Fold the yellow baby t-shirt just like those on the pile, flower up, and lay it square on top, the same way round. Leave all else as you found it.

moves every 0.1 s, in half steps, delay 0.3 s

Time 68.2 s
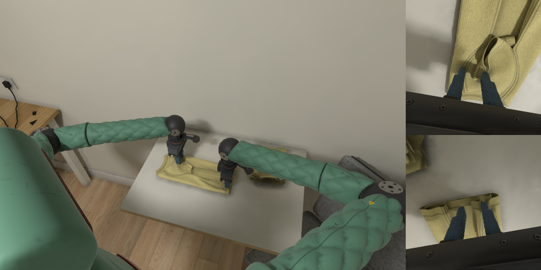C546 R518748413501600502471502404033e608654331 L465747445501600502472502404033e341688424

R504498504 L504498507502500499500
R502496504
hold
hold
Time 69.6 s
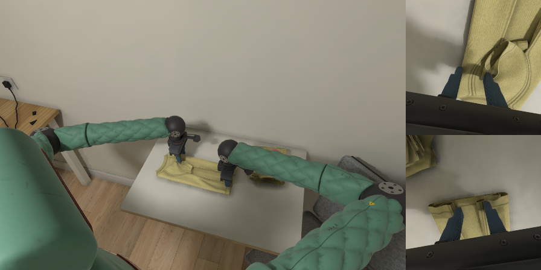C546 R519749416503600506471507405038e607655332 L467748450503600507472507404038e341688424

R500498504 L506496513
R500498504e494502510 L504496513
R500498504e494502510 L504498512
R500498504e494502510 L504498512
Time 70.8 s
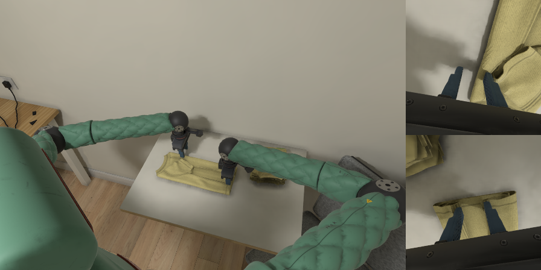C546 R520749419503600506471507405038e607654333 L469748457503600507472507404038e345688425

R498468496500498500500 L499468494500498500500
R500478500498486501500 L502478490500490500500
R502490504496472502500 L505490484500482500500
R503496505496466502500e493494512 L508496476500478500500
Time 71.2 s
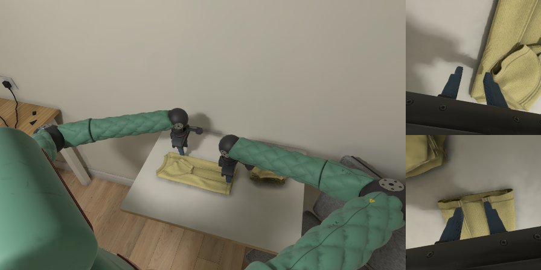C546 R520744419503600507471507405038e608651333 L469743457503600507472507404038e344685426

R502496504497466504500 L512496470502476499500
R503494505497466504500 L512494465503476501500
R503494505496466502500 L512492461503478501500
R504494509496464502500 L514490457502478499500
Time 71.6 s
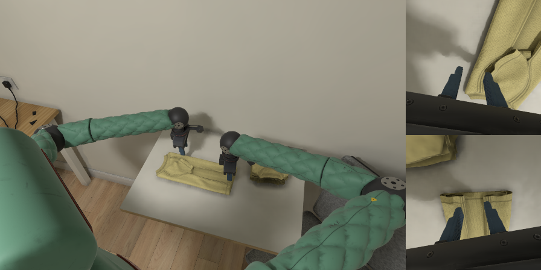C546 R521742420501600505491505401038e608649333 L471741453502600507485508401038e346687426

R504496509497466504500 L514492457502478499500e522512500
R505496511497466504500 L517494454502476499500e525514501
R508496512497464504500 L519494453500476500500
R507496510500464504500e491498513 L522494449500478500500
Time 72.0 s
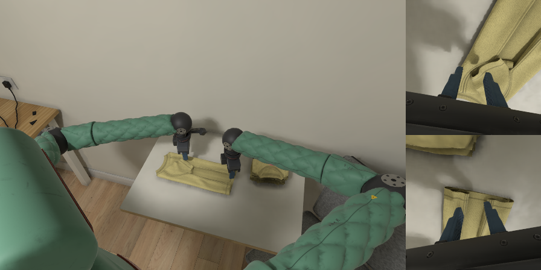C546 R522742422498600502517502401038e607648334 L474740445501600509502509400038e349690426

R505496511500466504500e491498513 L523492451502478499500
R506498513500466504500 L527494451502476499500
R505500511498466505500 L528494453502478499500
R507500510500466504500 L530496452502478499500
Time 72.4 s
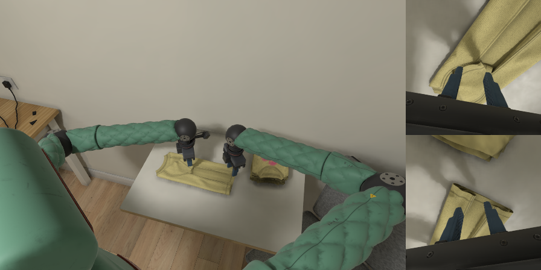C546 R523741425494600499542502409038e606647335 L478739435499599510520510402038e354694425

R505498511500466504500 L529496454502478499500
R505498511500466504500 L530496456502478499500
R504498512500466504500 L531494458502476499500
R504500509501466506500 L531496463504476498500e543502506
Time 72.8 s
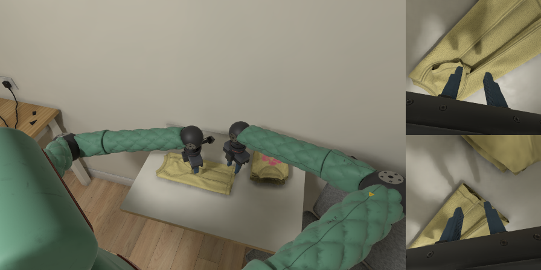C546 R525742427491600497564503423038e606648336 L485738425498599511536511407038e362699424

R502500508501466506500e489508514 L533500463504478498500e545486514
R503500505501466506500 L535500467502478499500e545492509
R501498506501466506500 L534502470501478497500e546492506
R501498506501466506500 L534502474503478496500e543484510
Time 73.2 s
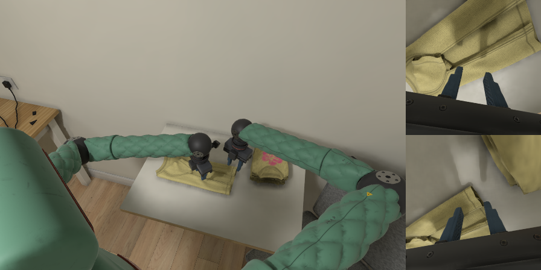C546 R526742430488599494581506442038e605649337 L492738417497599513552513416038e371700425

R499498503503468505500 L534502479504478498500e544490507
R498498501502480504500 L532502480502478499500e544490507
L530500480501476497500e543482510
L530500485503476496500e539490503
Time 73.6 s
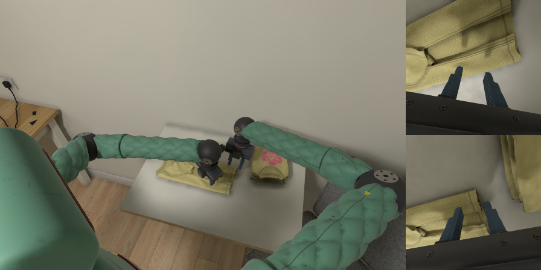C546 R527742432485598491593511465038e604650338 L500739411496599514565513426038e380697426

L529502486503478496500e539508494
L528504488504478498500e538514490
L529504490504478498500e539498498
L527502491503478496500e535480507
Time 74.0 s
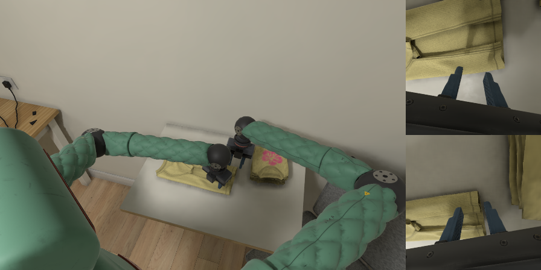C546 R527743432485598491595512470038e604650338 L507740408495599515578514438038e388696427

L523502493503478496500e532488502
L519502493503478496500e528506493
L517502494504478498500
L513500496504478498500
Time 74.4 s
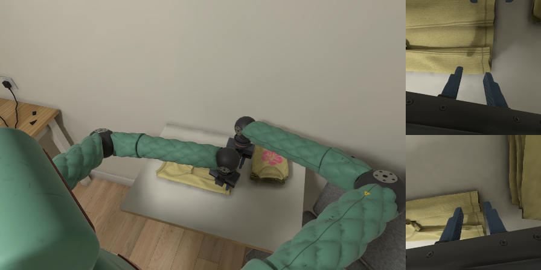C546 R527743432485598491595512470038e604650338 L514741406494598517587514453038e395694428

L512498496503478496500e520496499
L504498496501486497500e512488505
hold
hold
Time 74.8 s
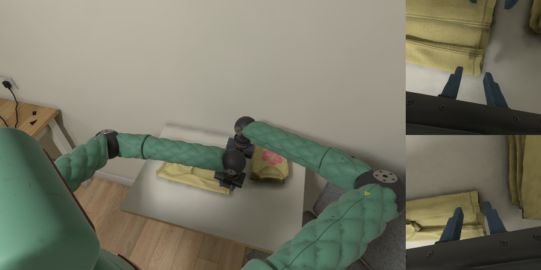C546 R527743432485598491595512470038e604650338 L518742405492598517594513468038e400695426

hold
hold
hold
L497498499
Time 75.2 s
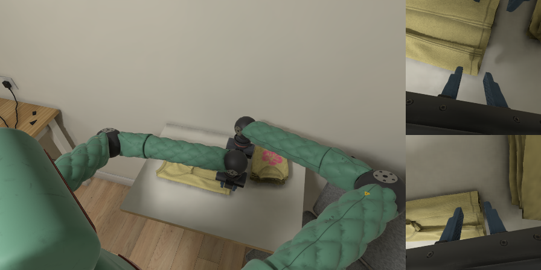C546 R527743432485598491595512470038e604650338 L518742405492598517595513472038e400694427

L496498500
hold
L497496499
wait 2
R496504497499500498496 L497504499499500498496
R496510497 L498510501
R496516500500500496500 L496516502501500497500
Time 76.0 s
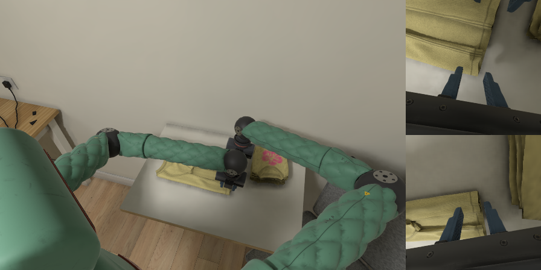C546 R527743432485598491595512470038e604650338 L518742405492598517595513472038e400694427

R496520500 L496520502500500496500
R495522498498500496500 L496524502
R497520499498500496500 L499522503498502496500
R496514500500498496500 L499516503
